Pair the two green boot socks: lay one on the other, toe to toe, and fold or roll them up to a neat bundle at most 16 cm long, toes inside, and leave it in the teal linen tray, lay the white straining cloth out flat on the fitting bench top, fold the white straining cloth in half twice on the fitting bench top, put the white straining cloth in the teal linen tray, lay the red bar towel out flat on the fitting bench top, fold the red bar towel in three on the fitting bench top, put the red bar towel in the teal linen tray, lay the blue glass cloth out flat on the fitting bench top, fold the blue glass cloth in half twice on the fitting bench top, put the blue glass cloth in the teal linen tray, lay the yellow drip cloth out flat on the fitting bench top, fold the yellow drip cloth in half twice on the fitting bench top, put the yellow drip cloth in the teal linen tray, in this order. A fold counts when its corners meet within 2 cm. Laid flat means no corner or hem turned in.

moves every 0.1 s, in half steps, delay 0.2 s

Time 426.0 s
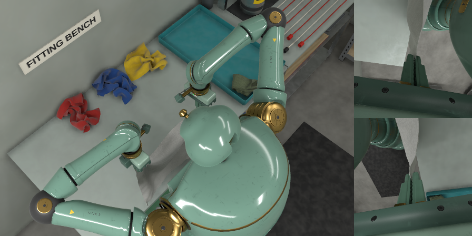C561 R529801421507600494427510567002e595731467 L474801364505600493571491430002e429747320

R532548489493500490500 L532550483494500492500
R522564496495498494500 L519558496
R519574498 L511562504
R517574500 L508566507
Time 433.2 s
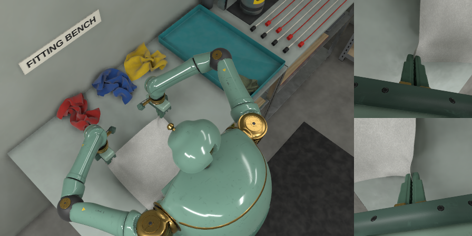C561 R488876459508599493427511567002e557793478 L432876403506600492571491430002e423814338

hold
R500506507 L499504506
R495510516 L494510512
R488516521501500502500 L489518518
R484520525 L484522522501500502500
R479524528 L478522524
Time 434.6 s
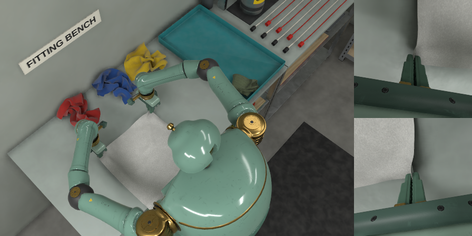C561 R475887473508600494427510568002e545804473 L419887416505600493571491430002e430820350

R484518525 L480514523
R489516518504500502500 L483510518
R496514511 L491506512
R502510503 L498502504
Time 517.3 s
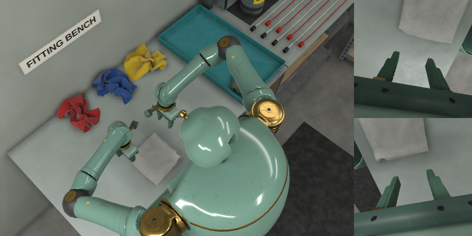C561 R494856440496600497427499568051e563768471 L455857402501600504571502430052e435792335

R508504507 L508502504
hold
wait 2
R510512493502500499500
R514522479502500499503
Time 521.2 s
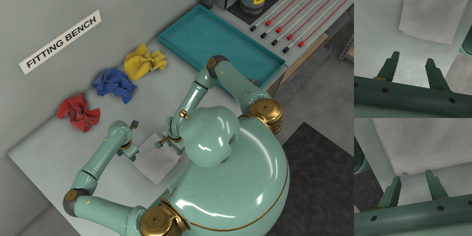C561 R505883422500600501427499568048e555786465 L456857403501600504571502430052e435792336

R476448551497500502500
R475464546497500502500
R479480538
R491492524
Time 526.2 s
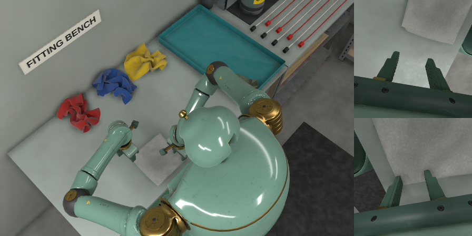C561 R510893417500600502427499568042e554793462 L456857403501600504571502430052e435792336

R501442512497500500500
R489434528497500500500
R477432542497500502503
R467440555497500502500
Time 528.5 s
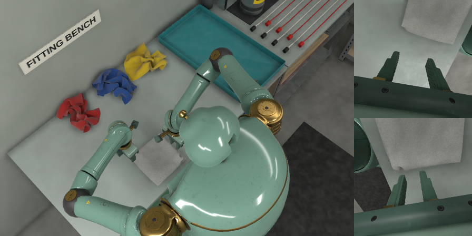C561 R506876421500600498427501568026e557781467 L456857403501600504571502430052e435792336

R517560492502500499500
R513552498
R508538501500500500503
R505522504500500500497
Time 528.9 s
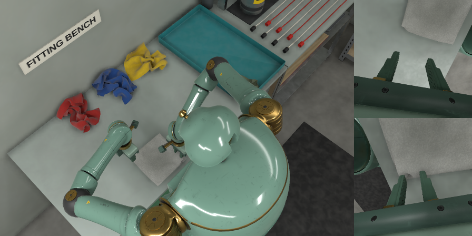C561 R509889417502600500427502568026e554790463 L456857403501600504571502430052e436791336

hold
hold
R507506502
hold
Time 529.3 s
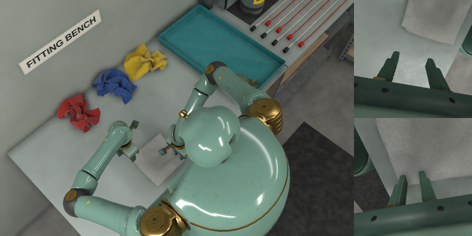C561 R510893416502600499427502568024e554793461 L456857403501600504571502430052e436791336

hold
R507506502500498500504
hold
R507506502500500500497
hold
R507508502
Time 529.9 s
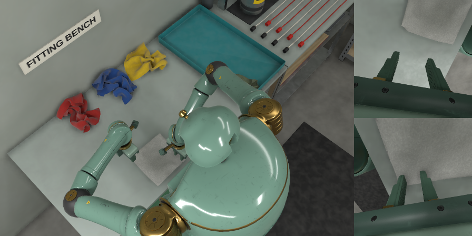C561 R510893416502600499426502568027e554793461 L456857403501600504571502430052e436792336

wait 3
R508506504502500499503
hold
R508506501502500499504
R510508500
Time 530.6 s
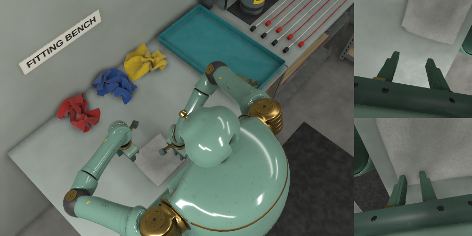C561 R510893416502600499427502568027e554793461 L456857403501600504571502430052e436792336

R510508500500498500503
R510506500
R510506500500500500503
R510508500
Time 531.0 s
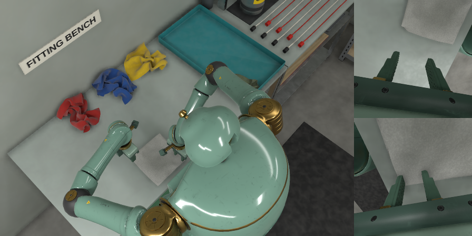C561 R510893416502600499427502568034e554793461 L456857403501600504571502430052e436792336

R510508500502500499503
R510506500
R510506500
hold
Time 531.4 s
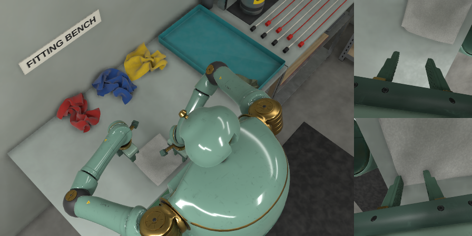C561 R511893415502600499427502568040e554793461 L456857403501600504571502430052e436792336

hold
R508504504
R510490503
R510470503500500500505
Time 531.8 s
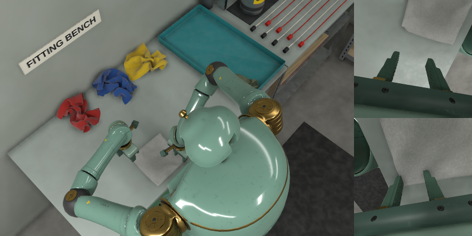C561 R511893415502600500427502568040e554793461 L456857403501600504571502430052e436792336

R508452504
R504440509498498501500
R491432524498498504500
R477432542498500504505
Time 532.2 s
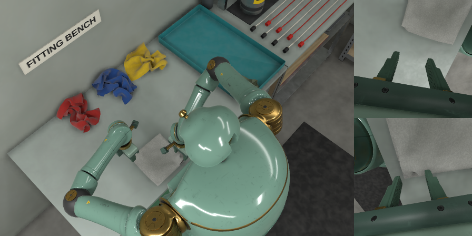C561 R511885415501600499427502568045e555789464 L456857403501600504571502430052e435792336

R469444558498500504500
R463456568
R467472560500500503500
R472484546
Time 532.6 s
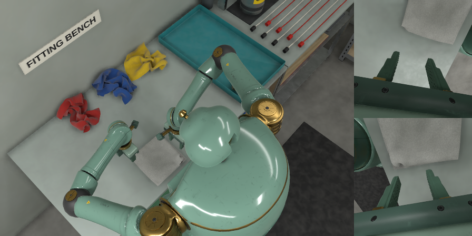C561 R505871424498600497426501568050e560778469 L456857403501600504571502430052e436792336

R488494527
R498500511500500500505
hold
R507506502500500500497
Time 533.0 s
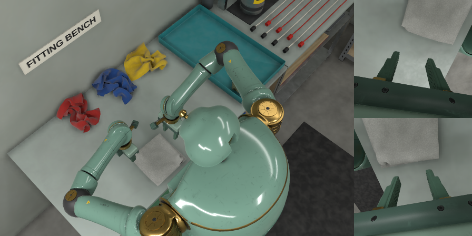C561 R500867432497600497426500568053e561774470 L456857403501600504571502430052e436792336

hold
hold
hold
R498506511 L506510508
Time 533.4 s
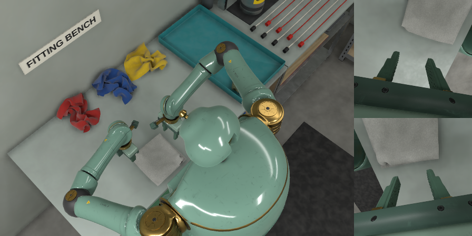C561 R499867432497600496426501568052e561774470 L456857403501600504571502430052e436792336

R490510520500502500497 L507520520497502500497
R484516529500504500507 L510532530499504498507
R481520534500504500497 L512542536499504498500
R475526534500506500500 L512550536499504498500
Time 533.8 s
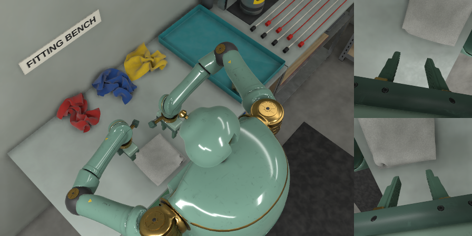C561 R497868434497600496427501568049e561775470 L456860405502600503570501429049e437793338

R473532530497506500500 L512554536498504497495
R476540525497506500500 L510558533499504496500
R482546519500506500496 L510562530500504497500
R486548511500504500500 L510564523500504500500
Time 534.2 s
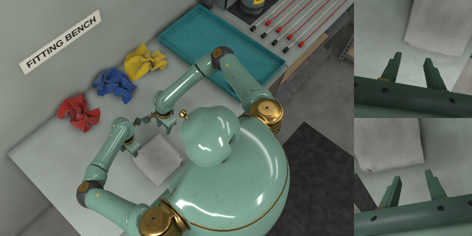C561 R491873441498600494430503571046e558779468 L457870413504600501568498427044e443798345

R488548504500504500500 L509564518500504500500
R493552500 L507562512
R497554500501500502500 L506558508500500500503
R499548498 L505546504
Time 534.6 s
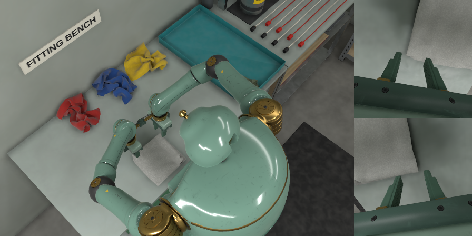C561 R487883442499600493433504574042e554786464 L458884418506600501566497425044e451805350

R500536500 L506532501501500502495
R503520500 L506516501
Re449506466
L504500499
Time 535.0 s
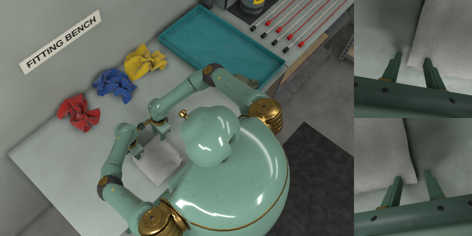C561 R485892442498600493432504573042e551793460 L459892419505600501566497425042e457809353

hold
hold
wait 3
R504500499 L503500498
hold
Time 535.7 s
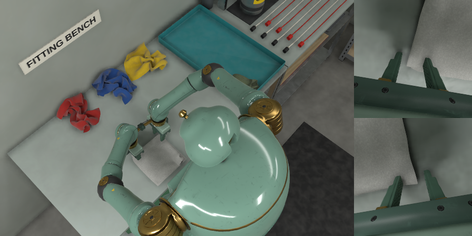C561 R485892442498600493432503574042e550793459 L459893419505600501566498425042e457810353

L503500498
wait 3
R507504502 L504502499
R507506502 L504504499
R506508501 L506506498
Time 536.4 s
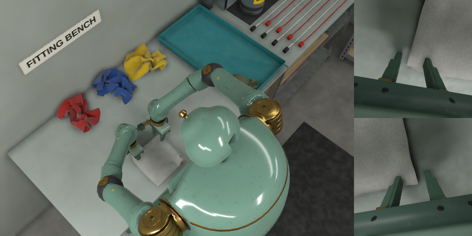C561 R485892441498600493432503574042e550793459 L458893419505600501566498425042e457810353

L504506499
R506506501 L504506499
R505506504
R505506504
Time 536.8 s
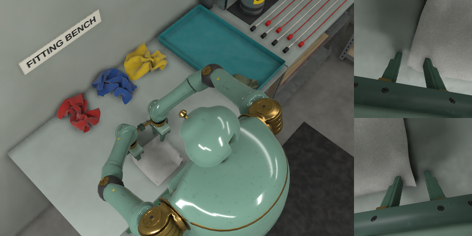C561 R485893441498600493432504574042e550794459 L459893419505600501566498425042e458810353

hold
hold
L504506499499500498500
hold
R507506502500500500497 L505504496499500498497
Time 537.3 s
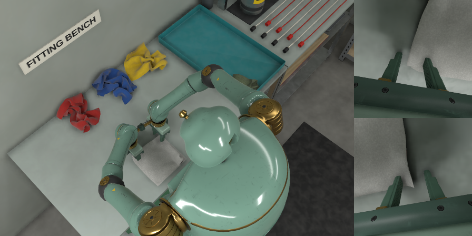C561 R485893441498600494432503574042e550794459 L459893419505600501566497425042e458810353

R507506500 L506504495
R510506497500500500497 L506504495500500500497
R510506497 L506504495
R510506497502500499497 L508504494500500500497
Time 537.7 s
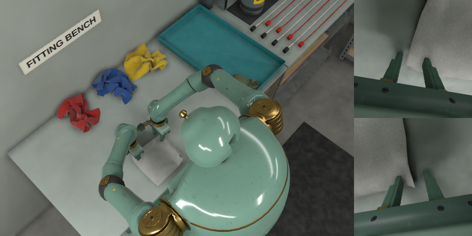C561 R485893441498600493433504574039e550794459 L459893419506600500566496425039e458810353

R510506497 L508504494
R510506497501498502497 L507506492500500500497
R512506499
R510506500500500500497 L508504494498500501497
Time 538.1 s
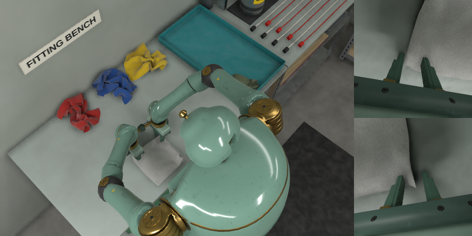C561 R486894440499600494433504574033e550794459 L460893418507600500566496425033e457810353

R509506498 L508506494
R510506497500500500497 L506506495500500500497
R510506497 L507504492
R509506498503500500497 L507506492500500500497
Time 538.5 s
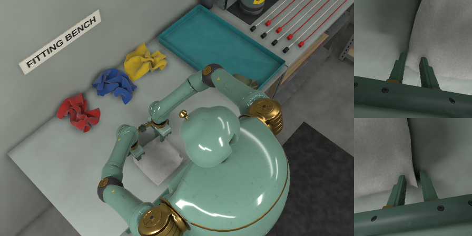C561 R487893439498600493432504574027e550794459 L460893417506600500566496425027e457810352

R510506497 L508506494
R510506497500500500497 L508506494498500501497
L508506494
R509508498500500500497 L508506494500500500497
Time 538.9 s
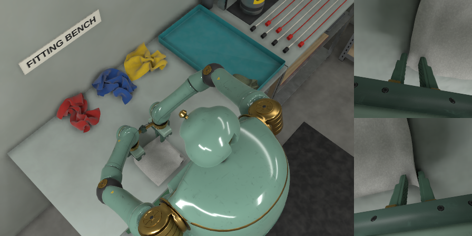C561 R487893439498600494433503574021e550793460 L461893417506600501566497425023e456811351

R510508497 L507506492
R512506499501500502497 L507506492499500498497
L506506495
R507508502502498499497 L505506496498500501497
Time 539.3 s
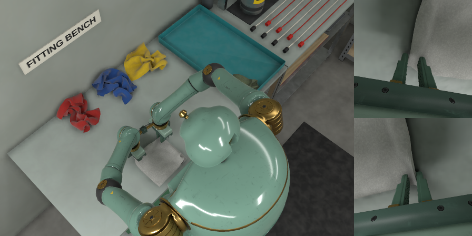C561 R488893438498600493433504574015e551793460 L462893416506600501566497425020e456811350

hold
R508508501500500500497 L503506498498500501497
hold
R508508501500500500497 L506506498500500500497
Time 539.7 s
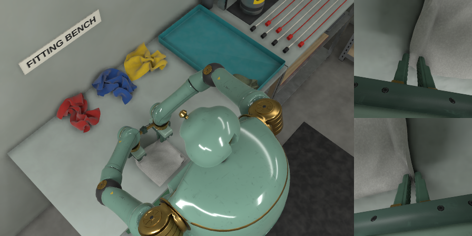C561 R488893438498600494432504574010e551793460 L462893415506600501566497425017e456811350

hold
L505506496499500498497
hold
L504506499498500501497
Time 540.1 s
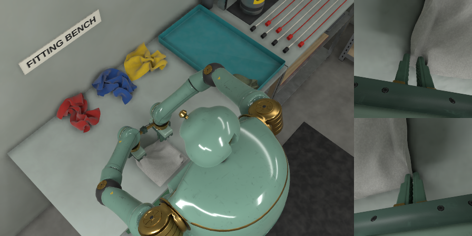C561 R488893438498600493433504574003e551793460 L462893415506600501566497425014e456811350

R508508501503498500507
hold
R507508502500500500500
hold
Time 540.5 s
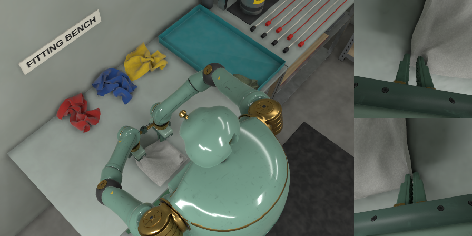C561 R488893438498600494432503574003e551793460 L462893415506600500566496425013e456811350

hold
hold
R507502502 L504502499
R505498504 L503498500500500500512
R504490505 L500492500
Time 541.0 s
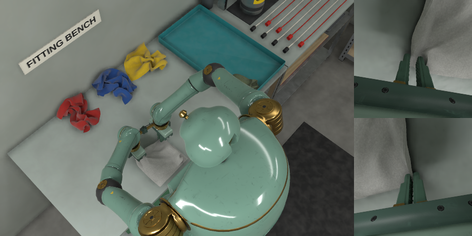C561 R488893438498600493433503574004e551793460 L462893415506600500566496425013e456811350

R504482505 L500486500500500500513
R502476506 L501484502
R499474508 L500488503499500498510
R497478510 L501490502
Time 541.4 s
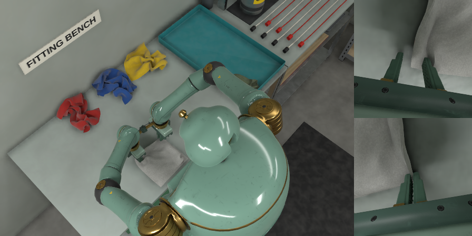C561 R488891438498600493432503574004e551792461 L461891416506600501566497425038e455810350

R499482508 L503492500498500501506
R500486510 L503494500
R503492510
R505498506 L504498499
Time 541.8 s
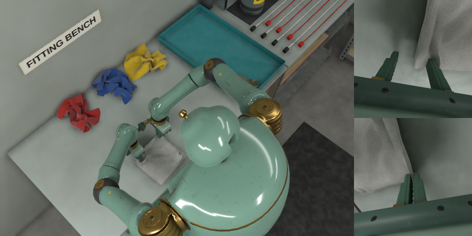C561 R486885439498600493432503574004e552788462 L460889416506600500566496425054e454809350

hold
hold
L504502499
L504502499500500500497
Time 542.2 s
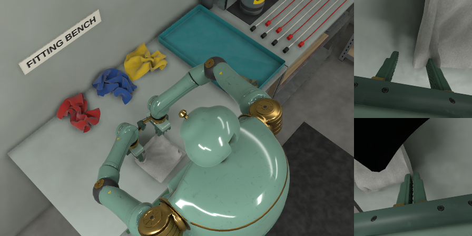C561 R486884440498600493432503574004e552788463 L460888416506600500566496425054e454809350

L507506500503496500500
L507512500503490500497
L509514498
L509512498500496500497
L508514497
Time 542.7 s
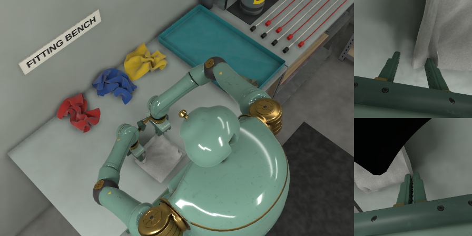C561 R486884440498600493432503574004e552788463 L461889416506600502569498427049e454809349

L508514497500500500496
L506508498
hold
L503502498
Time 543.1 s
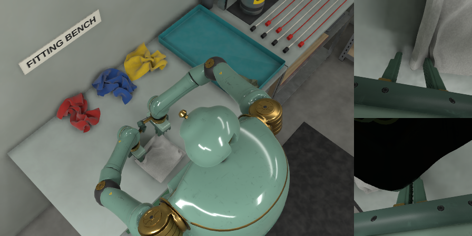C561 R486884440498600493432504574004e552788463 L462892416506600502570498428042e455811349

hold
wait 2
L506500498500500500497
L508500497
L509500496498500501497
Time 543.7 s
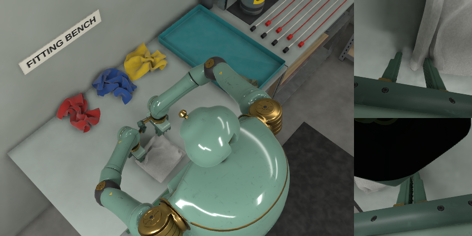C561 R486884440498600493432504574004e552788463 L462892416506600503570498428042e455811349

L509502496
L509500496500500500497
L508500494
L506502495500500500497
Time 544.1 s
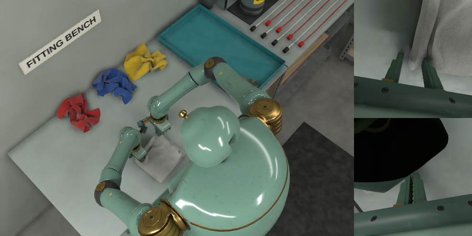C561 R486884440498600493432504574004e552788463 L463892415505600503570498428032e455811349

L508502497498500501500
L509500496498500501497
L509500496
L508502494500500500497
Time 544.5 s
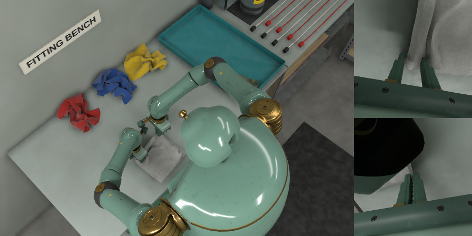C561 R486884440498600493432504574004e552788463 L463892414505600503570498429026e454811348

L509502496
L509502496498500501497
L508500497
L508500497500500500497
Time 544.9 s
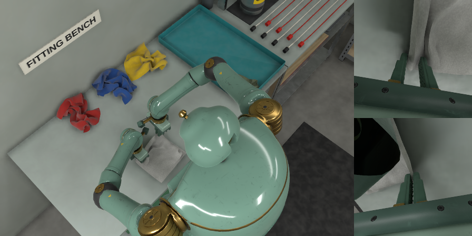C561 R486884440498600493432504574004e552788463 L464892414505600503570499429020e454812347

hold
L505502496500500500497
hold
L504502499497500500497
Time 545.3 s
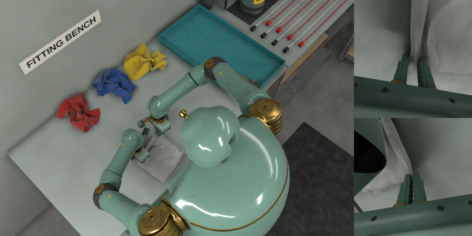C561 R486884440498600493432503574004e552788463 L465892413505600503570499429015e454812347

hold
L504502499500500500497
hold
L504504499500500500497
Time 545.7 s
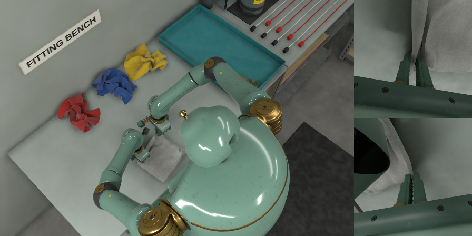C561 R486884440498600493432503574004e552788463 L465892413505600503570498429010e454812347

hold
hold
hold
L503504498
hold
